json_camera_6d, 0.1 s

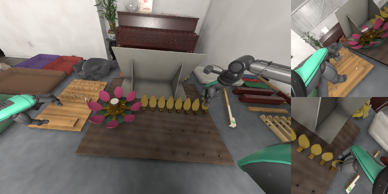R 315 34 508, -8 95 31, 2 -31 95, 0, tips 16 40 124, 25 52 126, 7 53 125, -10 42 56, -22 41 51. L -367 60 378, 10 37 92, -36 88 -31, 58, tips 15 -10 124, 24 -84 125, 6 -83 126, -10 -41 66, -21 -39 60. Base. Camera 427, 6 -71 -71
{"right": {"position": [0.315, 0.034, 0.508], "rotation": [-0.997, -0.079, -0.006, 0.019, -0.314, 0.949], "gripper": 0.000, "thumb": [0.016, 0.040, 0.124], "index": [0.025, 0.052, 0.126], "middle": [0.007, 0.053, 0.125], "ring": [-0.010, 0.042, 0.056], "little": [-0.022, 0.041, 0.051]}, "left": {"position": [-0.367, 0.060, 0.378], "rotation": [0.928, 0.302, -0.219, -0.360, 0.879, -0.314], "gripper": 0.058, "thumb": [0.015, -0.010, 0.124], "index": [0.024, -0.084, 0.125], "middle": [0.006, -0.083, 0.126], "ring": [-0.010, -0.041, 0.066], "little": [-0.021, -0.039, 0.060]}, "base": [0.000, 0.000, 0.000]}

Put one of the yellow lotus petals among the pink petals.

{"right": {"position": [0.316, 0.029, 0.505], "rotation": [-0.997, -0.079, -0.007, 0.019, -0.312, 0.950], "gripper": 0.000, "thumb": [0.020, 0.073, 0.107], "index": [0.019, 0.034, 0.117], "middle": [0.004, 0.036, 0.115], "ring": [-0.010, 0.043, 0.055], "little": [-0.022, 0.041, 0.051]}, "left": {"position": [-0.367, 0.060, 0.378], "rotation": [0.928, 0.302, -0.219, -0.360, 0.879, -0.314], "gripper": 0.059, "thumb": [0.016, -0.010, 0.124], "index": [0.024, -0.085, 0.125], "middle": [0.006, -0.084, 0.126], "ring": [-0.010, -0.041, 0.066], "little": [-0.022, -0.040, 0.059]}, "base": [0.000, 0.000, 0.000]}
